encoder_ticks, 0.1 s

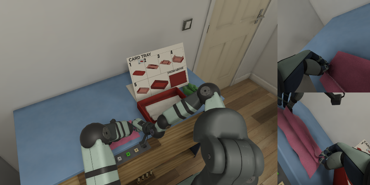R joints 114 22 44 116 26 47 -27, 536 -63 30, 30 9 -95, 91 25 32, 0, tips 13 39 101, 18 47 104, 4 50 104, -11 46 102. L joints 119 -5 36 95 68 -3 77, 540 157 31, 24 -4 -97, -30 -95 -4, 0, tips 14 -40 103, 18 -44 105, 4 -44 104, -11 -39 102. Torso joints 733. Base. Camera 8 190 911, 63 -33 -71, -46 -89 0
3344,2293,2544,3372,2344,2583,1745,0,13,39,101,18,47,104,4,50,104,-11,46,102,3407,1987,2457,3129,2825,2008,2921,0,14,-40,103,18,-44,105,4,-44,104,-11,-39,102,733,0,0,2048

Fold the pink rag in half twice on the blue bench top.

3330,2287,2542,3383,2347,2622,1761,0,14,46,98,17,40,101,4,49,103,-11,46,102,3399,1988,2456,3144,2822,2031,2946,0,15,-54,96,16,-32,100,3,-42,103,-11,-39,102,733,0,0,2048
